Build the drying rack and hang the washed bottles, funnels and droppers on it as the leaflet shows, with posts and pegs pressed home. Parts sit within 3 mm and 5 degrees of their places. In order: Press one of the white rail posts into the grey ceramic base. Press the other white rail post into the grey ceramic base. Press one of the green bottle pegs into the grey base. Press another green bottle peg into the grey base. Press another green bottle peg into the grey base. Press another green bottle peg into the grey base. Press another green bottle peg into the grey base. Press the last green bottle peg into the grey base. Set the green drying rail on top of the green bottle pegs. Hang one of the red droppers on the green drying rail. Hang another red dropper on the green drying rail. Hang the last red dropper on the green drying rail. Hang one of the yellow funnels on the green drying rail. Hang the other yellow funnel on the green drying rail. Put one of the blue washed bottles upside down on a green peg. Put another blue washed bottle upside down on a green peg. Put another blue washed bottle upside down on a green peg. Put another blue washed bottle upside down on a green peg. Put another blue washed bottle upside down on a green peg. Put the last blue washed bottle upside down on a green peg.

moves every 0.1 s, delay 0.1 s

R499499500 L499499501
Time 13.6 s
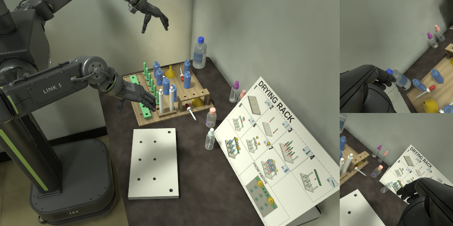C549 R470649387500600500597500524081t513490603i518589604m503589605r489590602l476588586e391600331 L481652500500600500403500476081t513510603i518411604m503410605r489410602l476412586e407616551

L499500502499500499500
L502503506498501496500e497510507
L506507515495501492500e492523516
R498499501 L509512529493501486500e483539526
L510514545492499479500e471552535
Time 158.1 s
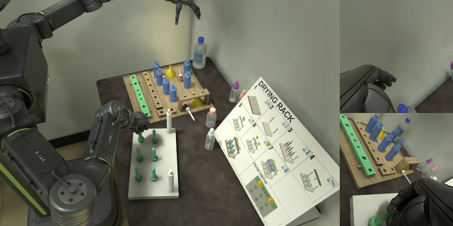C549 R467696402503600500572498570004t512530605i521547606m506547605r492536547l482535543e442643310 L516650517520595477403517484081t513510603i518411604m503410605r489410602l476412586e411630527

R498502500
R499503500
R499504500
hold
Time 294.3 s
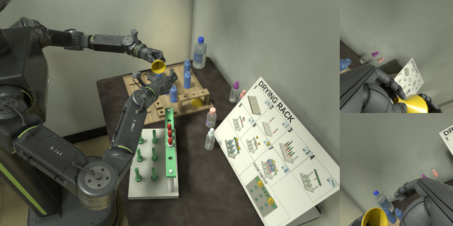C549 R487663443484524596599501517072t512497604i520582605m505582605r492534556l482533550e452653325 L483668468517479404403479487004t513470604i520454605m506452605r492464548l482466544e381681526

R496504518 L499499499
R497502510
hold
R499499501
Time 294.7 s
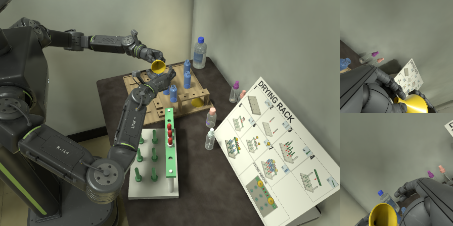C549 R486665450484521596599500516072t512497604i520582605m505582605r492534556l482533550e453659331 L483668468517479404403479488004t513470604i520454605m506452605r492464548l482466544e381682526

R499499500
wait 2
R498500503500501500500t500503500i500499500m500499500
R498501507t500507501i500496501m500497500r500500499l500500499
R497502511500502500500t500503500i500497500m500498500r499500500l501500500
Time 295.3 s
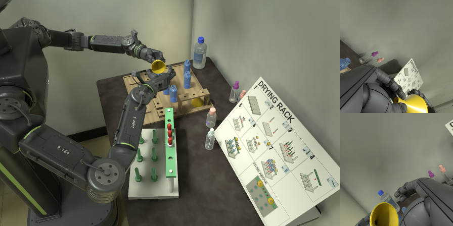C549 R486665450485521597599500516071t512498604i520581605m505582605r492534556l482533550e453659331 L483668468517479404403479488004t513470604i520454605m506452605r492464548l482466544e381682526

R497502512t500503500i500498500
R496502510500502499500t500506500i500497500m500497500r500500498l500500499
R497501507t500499500i500499500m500498500r501500500l500500501
R498501504r500500501l500500501
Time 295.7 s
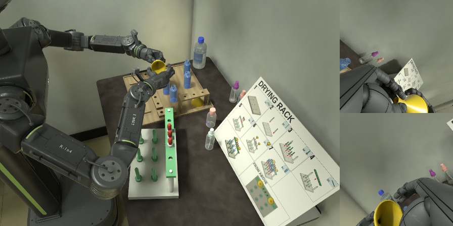C549 R485666454486521597599500514062t513504604i520578605m505579605r491534555l482533549e454662335 L483668468517479404403479488004t513470604i520454605m506452605r492464548l482466544e381682526

Rr500500501
hold
hold
Rt500503500i500498500m500497500
Rt500505500i500496500m500495500
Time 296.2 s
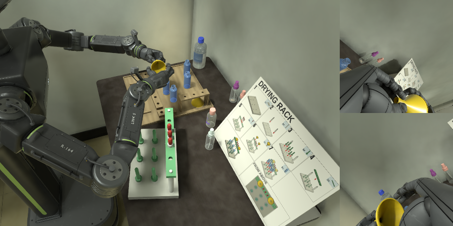C549 R485666455487521597599500513064t512501604i520577605m505578605r492534556l482533550e454663336 L483668468517479404403479488004t513470604i520454605m506452605r492464548l482466544e381682526

Rt500505500i500495500m500495500
Rt500505500i500495500m500495500
Rt500505500i500495500m500495500
Rt500499500i501500500m500495500
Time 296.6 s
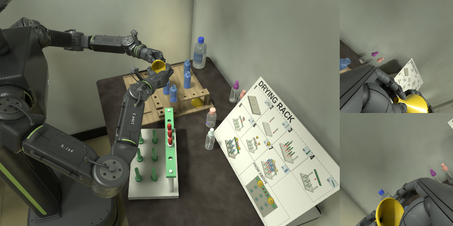C549 R485666455487521597599500513053t512506604i520572605m505572605r492534556l482533550e454663336 L483668468517479404403479488004t513470604i520454605m506452605r492464548l482466544e381682526

Rt500504500i500499500m500499500l500500499
Rt500507500i500498500m500499500r500500498l500500498
hold
Rt500507500i500497500m500497500r500500497l501500498
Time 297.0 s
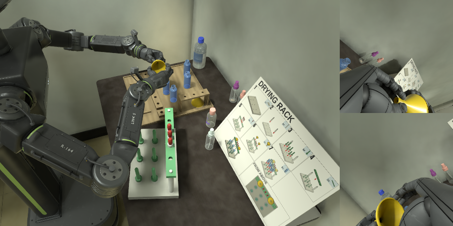C549 R485666455487521597599500513052t512507605i520571605m505571605r492534554l482533549e454663336 L483668468517479404403479488004t513470604i520454605m506452605r492464548l482466544e381682526

R499499499i500496500m500496499l501500498 Lt500492498i499501500m499505498
Rr500500498
Rt501506500r500500498l500500498
hold
hold
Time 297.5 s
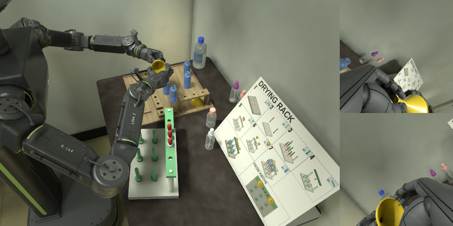C549 R485666455487521597599500513051t513507605i520571605m505570605r492534551l483533547e454663336 L483668468517479404403479488004t513469604i520454605m505452605r492464548l482466544e381682526

Lt500496499m500503499
Lt500501500i500501500m500501500
Li500499500m500499500
Lt500501500i500498500m500498500
Lt500502500i500497500m500497500
Lt500503500i500496500m500497500
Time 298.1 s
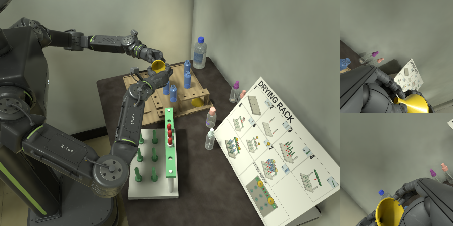C549 R485666455487521597599500513051t513507605i520571605m505570605r492533551l482533546e454663336 L483668468517479404403479488007t513471605i520453605m505450606r492464548l482466544e381682526

Lt500505500i500493500m500495500r500501502l500500501
Lr500501504l500500503
Lr500501503
Ll500500503
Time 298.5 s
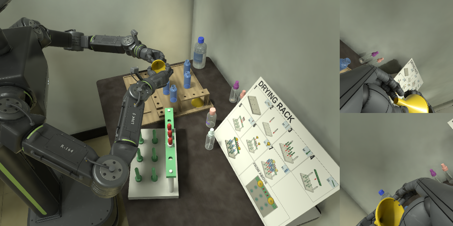C549 R485666455487521597599500513051t513507605i520571605m505570605r492533551l482533546e454663336 L483668468517479404403479488018t513476605i520446605m505445606r492465550l482466546e381682526

Lr500500502
Rt499506500m500498500r500501499l500501499
Ll500500501
Lr500501503l501501502
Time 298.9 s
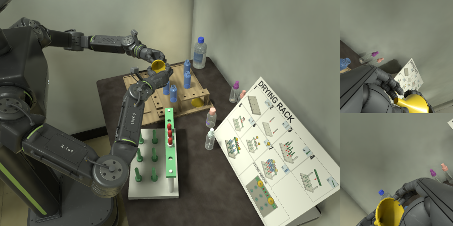C549 R485666455487521597599500513051t512507605i520571605m505571605r492534550l482534545e454663336 L483668468517479404403479488019t513476605i520445605m505444606r492466553l482466548e381682526

R499499497
R499498492
R500497487
R501495481
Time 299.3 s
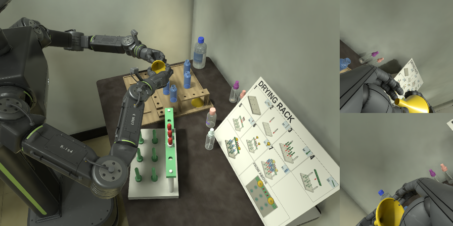C549 R485666454487521597599500513051t512507605i520571605m505571605r492534550l482534545e454662335 L483668468517479404403479488020t513477605i520445605m505444606r492467556l482467550e381682526

R502493478499500500500
R504492477495501500500
R505490477490500499500e502462482
R507489476485500498500e503450483
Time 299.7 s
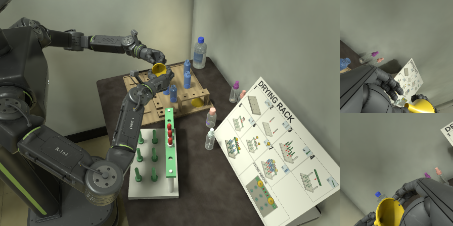C549 R486664447488524596599500513051t512507605i520571605m505571605r492534550l482534545e453659330 L483668468517479404403479488020t513477605i520445605m505444606r492467556l482467550e381682526

R510487474482501498500t501506500i499497500m500497500r500501500e502442484
R511485472479501498500e499440486
R512484470478501498500e496441489 L500500499501500500500e501499499
R512483470477501498500 L501500499502500500500e504494502
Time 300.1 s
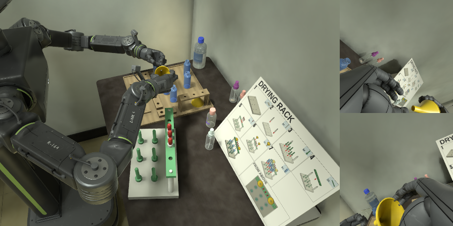C549 R490661438489543589599500512051t512507605i520571605m505571605r492535550l482534545e453642324 L483668468517479404403479488020t513477605i520445605m505444606r492467556l482467550e381682526

R512483471477501498500 L504501499505500501500e507490506
R512482471476501498500 L508500500508500501500
R511482471476501498500 L512500500512499502500
R511482471477501498500 L515500499516499502500
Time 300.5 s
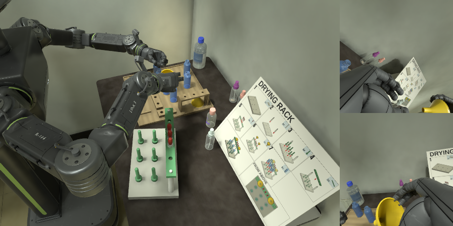C549 R494656428492566575599501510051t512507605i520571605m505571605r492535550l482534545e450625321 L485669468517485403403479487020t513477605i520445605m505444606r492467556l482467550e383679527

R510484469477500498500 L518501498519499503500
R508487465477500498500 L520502499521499503500
R506491458478501498500e488484491 L522502500523499503500
R502495451479501498500e484490485 L522501499523499503500
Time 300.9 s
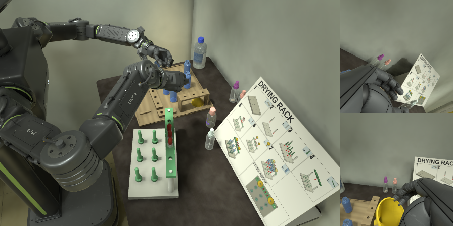C549 R498652416494583555600501509051t512507605i520571605m505571605r492535550l482534545e447616320 L492671467518506402404480481020t513477605i520445605m505444606r492467556l482467550e390669531

R500498445480501498500e481495480 L522500499523499503500
R498501442480501498500e480501478 L521500498523499503500
R498502441481501498500e480504478 L521501498523498503500
R498503442481501498500e481506479 L521502498524498503500
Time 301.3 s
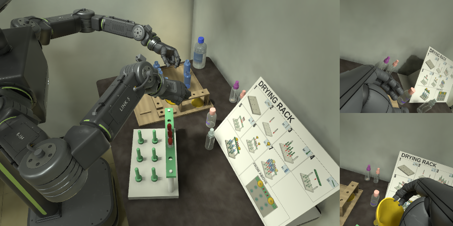C549 R499651397497594535600500508051t512507605i520571605m505570605r492535550l482534545e441614314 L499672467517532407405482476020t513477605i520445605m505444606r492467556l482467550e399658531

R499503442481501498500e481507481 L521502497523498503500
R499504443481501498500e482508483 L522502498523499504500
R499505449482501499500 L522503498523499504500
R498508458485500499500 L522503497523499503500
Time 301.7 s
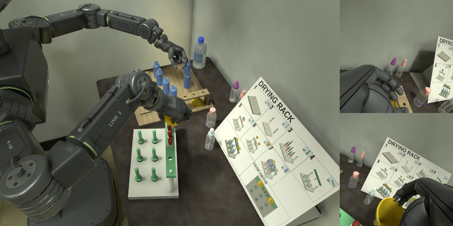C549 R499653377500599515600499507051t512507605i520571605m505570605r492535550l482534545e434616306 L507674466517556419406485470020t513477605i520445605m505444606r492467556l482467550e407651528

R497512468489500499500 L522503497523498503500e529479478
R496518478 L522502496523498503500
R494523484 L522504496523499503500
R493526488498501500500 L522508496522499503500
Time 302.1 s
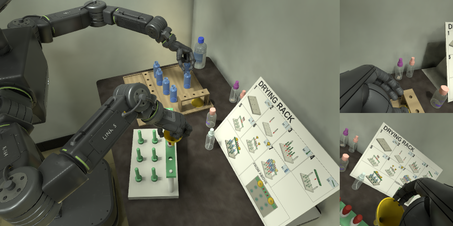C549 R498657366500600503600499507051t512507605i520571605m505570605r492535550l482534545e430620302 L515676466515576437407490466020t513477605i520445605m505444606r492467556l482467550e417644521

R493523490 L522516496519499502500
R494518493 L521524496515499501500
R495512496 L518531497512499501500
L514534498509500501500
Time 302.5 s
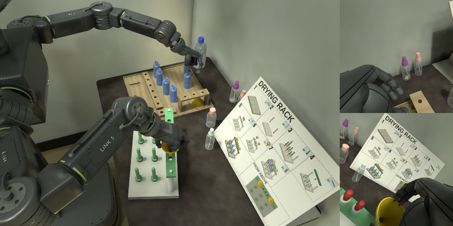C549 R496665363500600502600500506051t512507605i520571605m505570605r492535550l482534545e427624299 L522682465513588454407495463020t513477605i520445605m505444606r492467556l482467550e425641511

L509533499506500501500
L504531500
L500530500
L499528501e501512494
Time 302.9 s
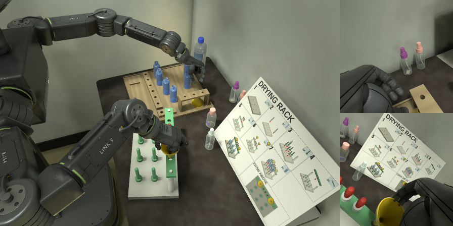C549 R496666362500600502600500506051t512508605i520571605m505570605r492535550l482534545e426625299 L526693465512591460407496463020t513477605i520445605m505444606r492467556l482467550e429646505

L498526501
L499520501
L498514500
hold
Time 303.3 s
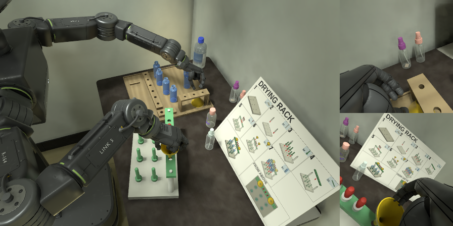C549 R496666362500600502600500506051t512508605i520571605m505570605r492535550l482534545e426625299 L526702465512591460407496463020t513477605i520445605m505444606r492467556l482467550e429649503

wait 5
L499499501
hold
hold
R499499501
hold
hold
R499500501
R499502501499500500500
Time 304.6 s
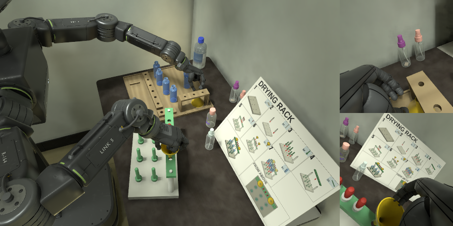C549 R496666362500600502600500506051t512508605i520571605m505570605r492535550l482534545e426625299 L526703465512591460407496463020t513477605i520445605m505444606r492467556l482467550e429650503

R499503501498500500500
R499504501
R499504501
R499504501
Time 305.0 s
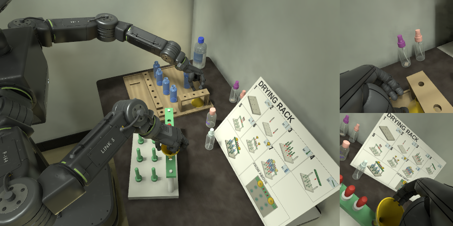C549 R496667363500600501600500506051t513508605i520571605m505570605r492535550l482534545e427625299 L526703465512591460407496463020t513477605i520445605m505444606r492467556l482467550e429650503

R498505501
R498505501
R498506501
R499507501
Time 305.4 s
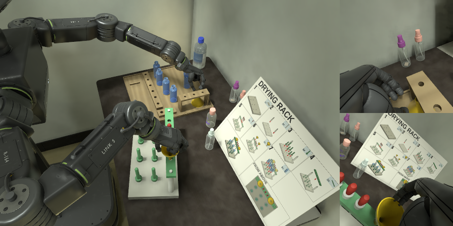C549 R496669363500600500600500506051t513508605i520571605m505570605r492535550l482534545e427625299 L526703465512591460407496463020t513477605i520445605m505444606r492467556l482467550e429650503

R499508501t499506500i500497500
R499508500
R499507500
R499506500
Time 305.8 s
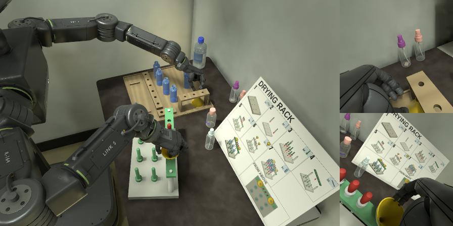C549 R496672363500600500600500506051t512508605i520571605m505571605r492535550l482534545e427626299 L526703465512591460407496463020t513477605i520445605m505444606r492467556l482467550e429650503

R499505501
R499504501
hold
hold
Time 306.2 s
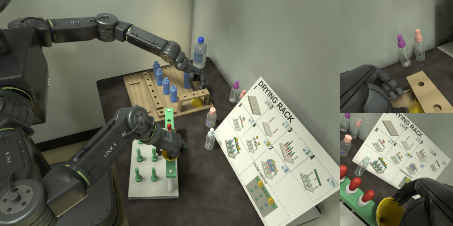C549 R496674363500600500600500506051t511508605i520571605m505571605r492535550l482534545e427626299 L526703465512591460407496463020t513477605i520445605m505444606r492467556l482467550e429650503

Rt501506500
hold
hold
Rt500503500i500498500m500498500 L498502500499499499500t500497499i500501499m500502499
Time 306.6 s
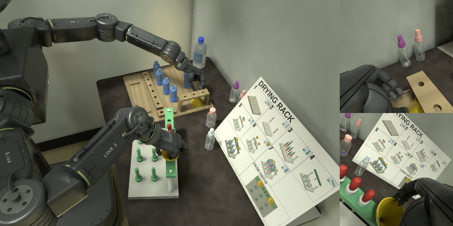C549 R496674363500600500600500506051t512508605i520571605m505571605r492535550l482534545e428627299 L526703465512591460407496463020t513477605i520445605m505444606r492467556l482467550e429650503

Rt499500500i500499500m500500501 L497504499497498499500t500492498i500504499m500504498r500500498l500500498
Rt500499500i500501500m500501500 L497506495493496497500t500498500i500501500m501501500r500499500l500500499
Rt500498500i500502500m500502500 L498506492489493496500t500496499i500502500m500502500r500499499l500500499
R499496501t500498500i500503500m500503499 L498506490487492495500t500496499i500502500m500502500r500500497l500500498
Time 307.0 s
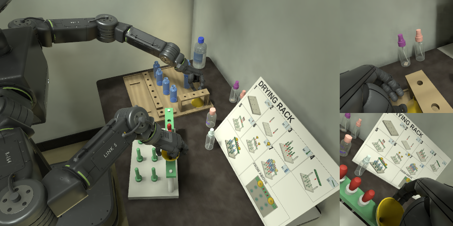C549 R496674363500600501600500506053t512506605i520572605m505572606r492535550l482534545e428627299 L526704464515589457408497460013t513472604i520447605m505447605r492466555l482467549e429652503

R499493501t500497500i500503500m500503500 L498505491486492494500t500503501i500499501m500499501r500500501l500500501
R499486501t500494500i500507500m500507500r500500502l500500501 L498505492487493494500m500498501
R499480501t501495500r500499504l500499503 L499504492489495495500r500500502
R498474501t501496500l500499503e500490501 L499504493491497496500
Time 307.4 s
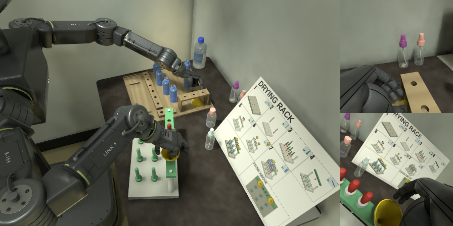C549 R496672363500600501600500506064t512502605i520578606m505577606r492535551l482534545e427626299 L526706461525580446412495453015t513474604i520446606m505446606r492466555l482467550e426656505

R498469501r500499503l500499503 L500503494493498496500
R498468500l500500502
R498469501r500500502l500500502 L499501498498500498500
R498473501
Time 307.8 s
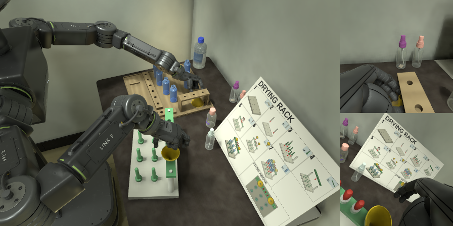C549 R496662363500600501600500506069t512499605i520580606m505580606r492534554l482533549e427623299 L526707459529575441413495451016t513475605i520446606m505446606r492466556l482467550e425659505

R499479501 L499499500499500499500
R499486501
L499499501
hold
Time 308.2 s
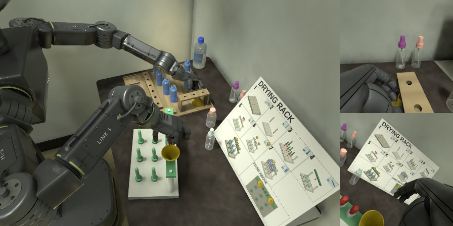C549 R496655363500600501600500506069t512499605i520580606m505580606r492534556l482533550e427621300 L526707458530574440413496451016t513475605i520446606m505446606r492466556l482467550e425660504

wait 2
Lt500494500i500506500m500506500
hold
Lt500494500i500507500m500506500
Lt500499499i500507499m500501499
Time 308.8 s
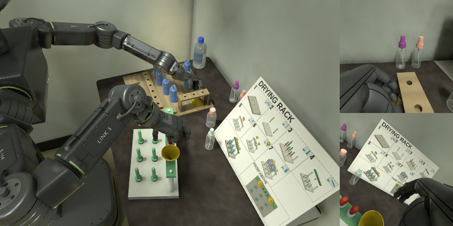C549 R496655363500600501600500506069t512499605i520580606m505580606r492534556l482533550e427621300 L527707458530574440413496451010t513472605i520450606m505449606r492466556l482467550e425660505

Lt500495498i500503499m500503498
Lt501490497i499503498m500505498r500500498l500500498
Lm500504499
Lt501491498r500500497l500500498
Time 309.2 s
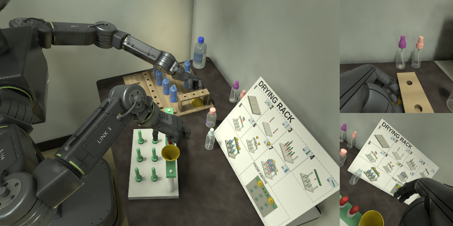C549 R496655363500600501600500506069t512499605i520580606m505580606r492534556l482533550e427621300 L527707458530574440413496451008t512472605i520453606m505450606r492466555l482467550e425660505

Ll500500498
Li499504499r500500498
hold
L498499501500500501500r500499498l500499498
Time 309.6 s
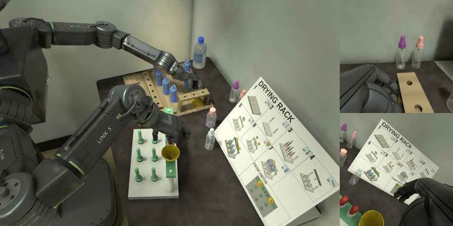C549 R496655363500600501600500506069t512499605i520580606m505580606r492534556l482533550e427621300 L527707458530574440413496451008t513471605i520452606m505450606r492466552l482467547e425660505

L498498502501500501500
L498497503503500502500
L498496504504501503500
L498495505506502504500
